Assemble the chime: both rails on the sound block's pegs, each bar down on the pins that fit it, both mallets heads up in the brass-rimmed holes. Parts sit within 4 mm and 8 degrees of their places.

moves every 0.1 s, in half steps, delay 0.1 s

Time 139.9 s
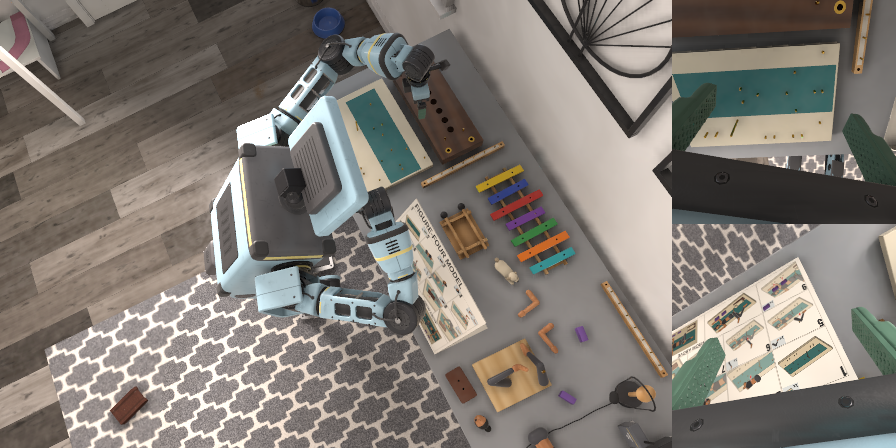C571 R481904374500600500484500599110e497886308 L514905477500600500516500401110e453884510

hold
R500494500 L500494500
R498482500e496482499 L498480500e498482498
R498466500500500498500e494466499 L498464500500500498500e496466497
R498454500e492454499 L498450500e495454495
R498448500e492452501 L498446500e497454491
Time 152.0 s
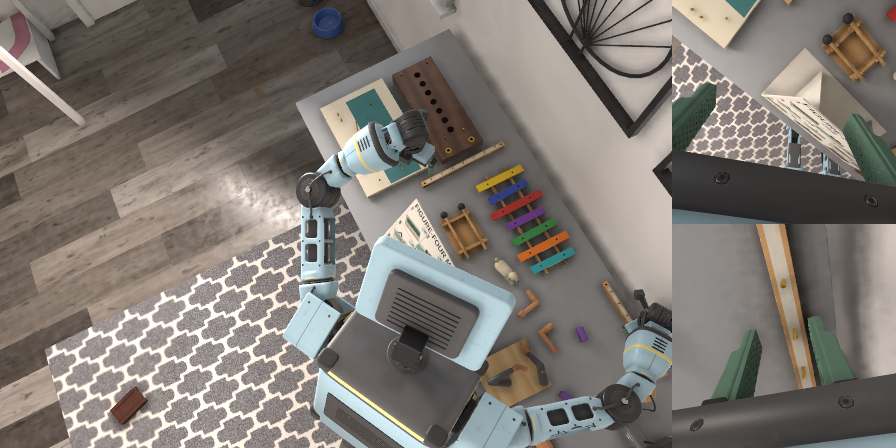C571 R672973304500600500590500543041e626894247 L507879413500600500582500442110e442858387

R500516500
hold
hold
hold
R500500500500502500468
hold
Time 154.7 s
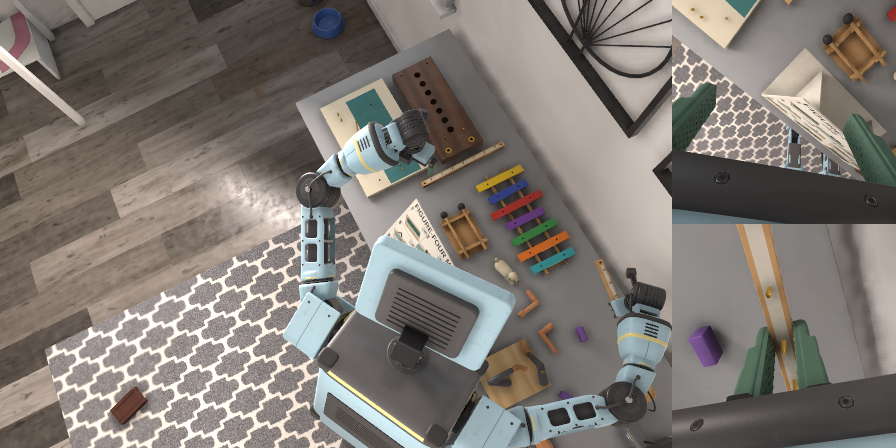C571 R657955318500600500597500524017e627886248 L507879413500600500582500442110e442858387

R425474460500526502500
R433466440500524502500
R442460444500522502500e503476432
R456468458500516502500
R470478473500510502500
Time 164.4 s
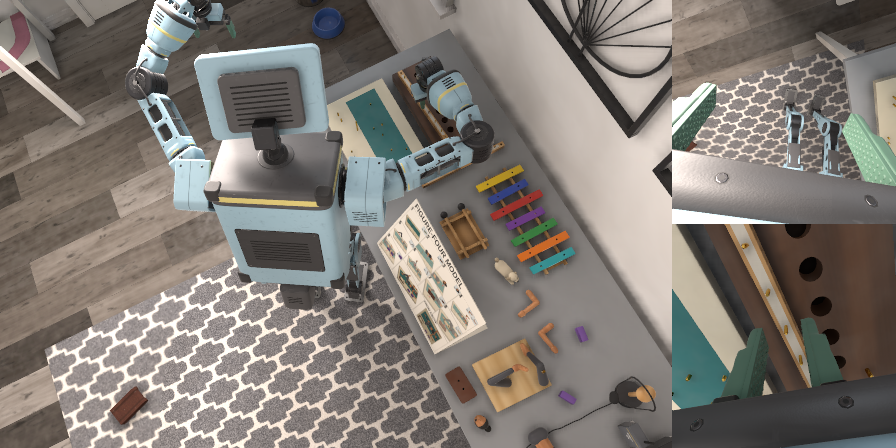C571 R525951498501600500596499527030e553883429 L354879534500600500600500490110e311857479

R531492460498538500500
R531492458500538500500
R531494458500536500504
R529494458500536500500
R529496458500536500500
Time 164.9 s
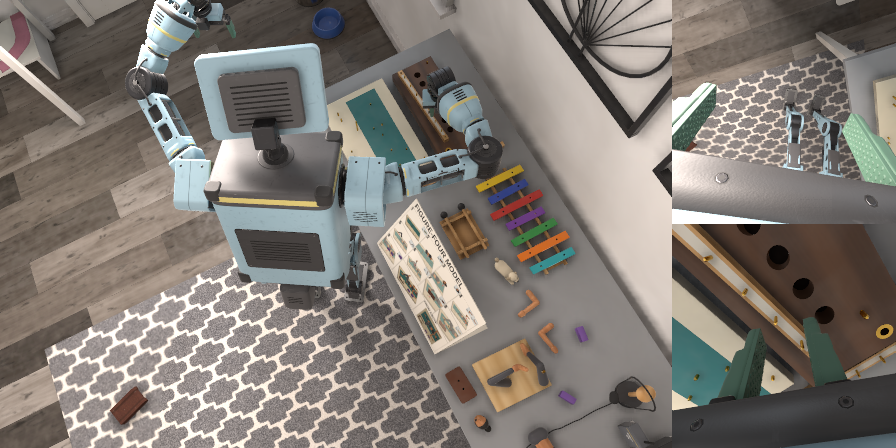C571 R533949487501600500600499492034e557882416 L354879534500600500600500490110e311857479

R529496458500536500500
R529498458500536500500
R529504460500538500500
R529510460500538500500
R529514458500536500500
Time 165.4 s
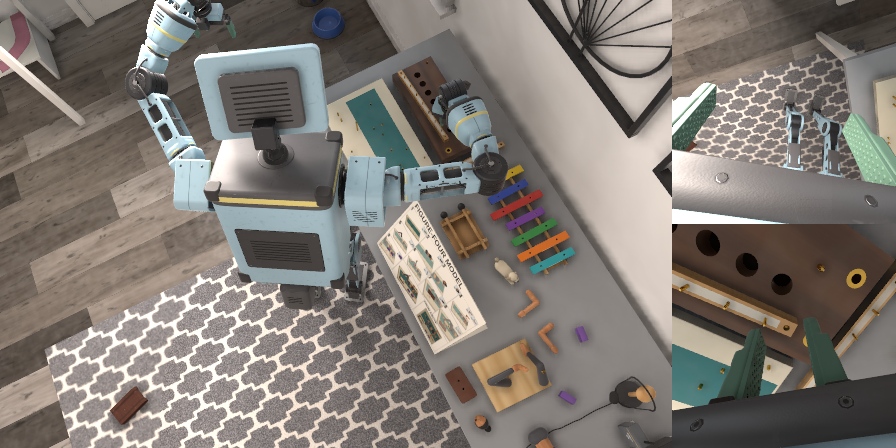C571 R541949475500600500591500458034e559881403 L354879534500600500600500490110e311857479

R529518458500536500500
R529524458500536500500
R529528458500536500500
R529532458498536500500
R531534458500536500500
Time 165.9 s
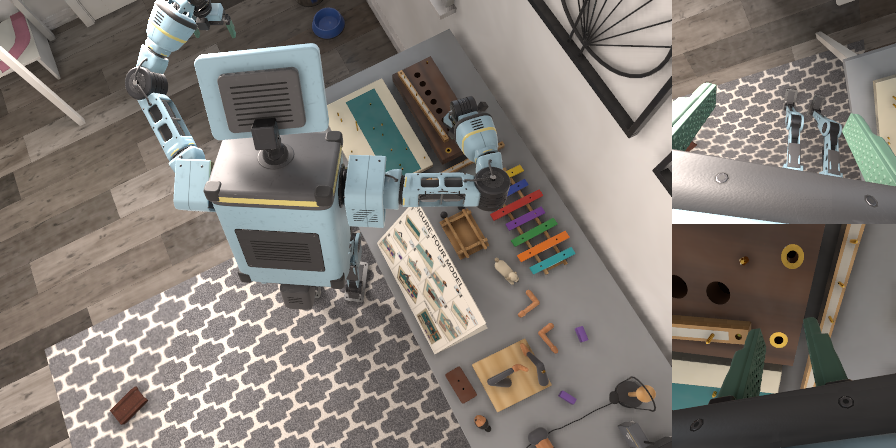C571 R549955464500600500571500429034e559879391 L354879534500600500600500490110e311857479

R531536460500536500500e496502465 Le500500498
R526536462500534500500
R524530467500530500500
R518520477500520500500
R508510491500508500500
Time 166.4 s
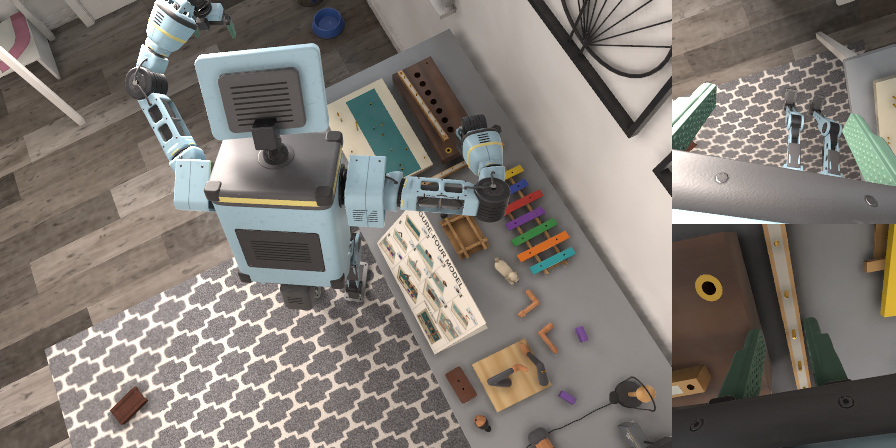C571 R556964454500600500546500411034e558879383 L354879534500600500600500490110e311857479

R500502498500502500500
hold
hold
R489512494
R478524488
R480534489
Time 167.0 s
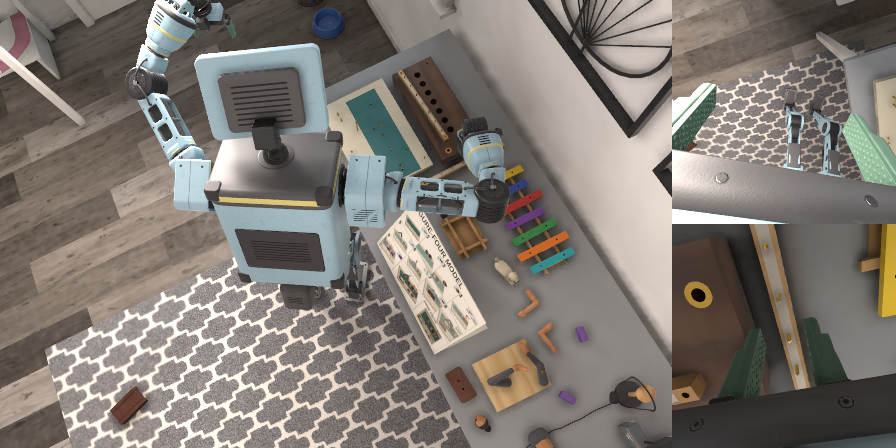C571 R556966453500600500544500410034e558879382 L354879534500600500600500490110e311857479

R485538493
R492536497
R498530500
R500516500
R500504500
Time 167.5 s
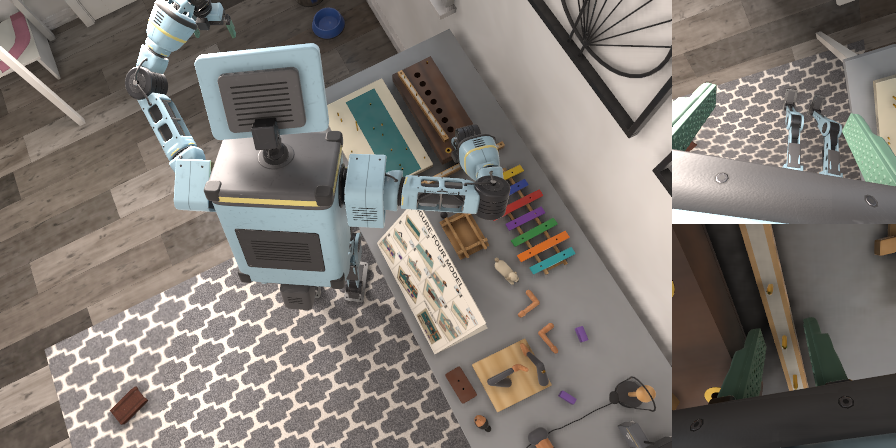C571 R552975451500600500544500410034e559880385 L354879534500600500600500490110e311857479

hold
R500500498500500500475
hold
hold
hold
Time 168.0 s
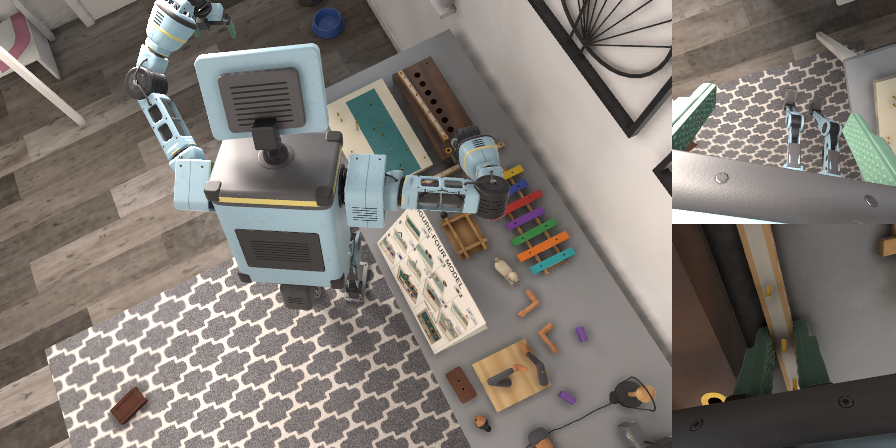C571 R552976451500600500544500410017e559880385 L354879534500600500600500490110e311857479

R500492500
R500478500
R500464502
R500454502
R500456500
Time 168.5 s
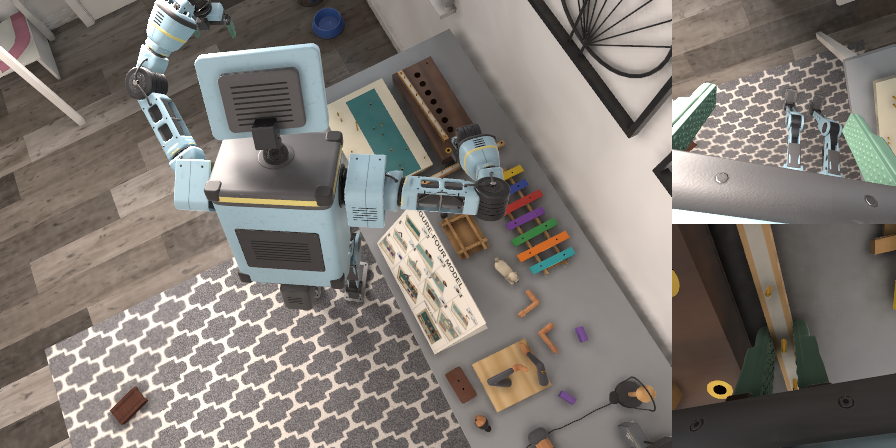C571 R552971451500600500544500410017e558879383 L354879534500600500600500490110e311857479

R500464500
R500478500
R500490500
hold
hold
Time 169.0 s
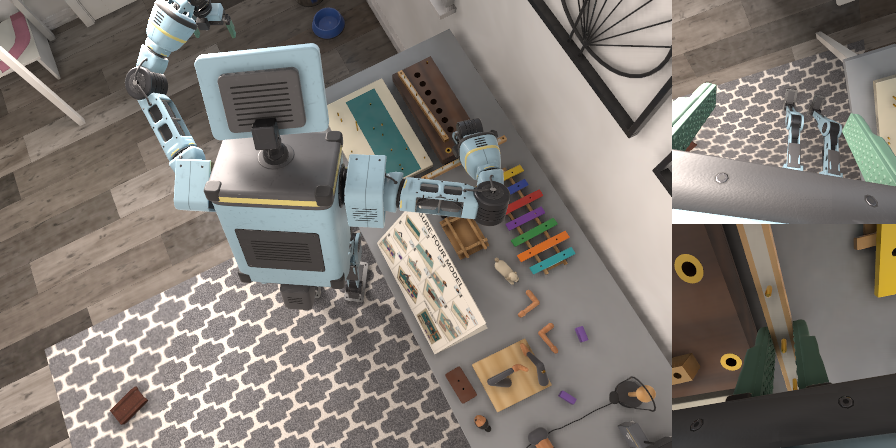C571 R552963451500600500544500410017e558878380 L354879534500600500600500490110e311857479

R497482516500490500500
R493464531500480500500
R491452545500472500500
R492448551500466500500
R491452555500464500500
